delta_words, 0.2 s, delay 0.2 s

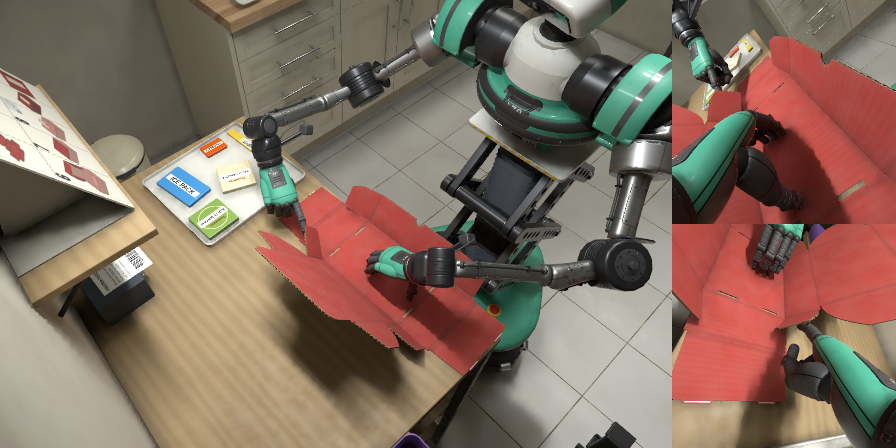R -136 936 737, -1 100 3, 36 3 -93, 0, tips 30 83 88, 26 144 96, 5 40 64, -10 38 59, -21 38 55. L 110 949 556, -2 100 0, 63 1 -78, 82, tips 8 2 124, 21 -95 126, 3 -96 125, -13 -97 121, -28 -97 106. Base. Camera 1785, -2 80 60, 100 3 0

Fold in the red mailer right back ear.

R right 64 up 20 near 12 tipaway 3 cw 12t500500500i503500501m500500500r500500500l500500500 L right 4 down 11 tipaway 1 tipright 1 close 2t507499501i500500500m501500501r500500500 B500500500
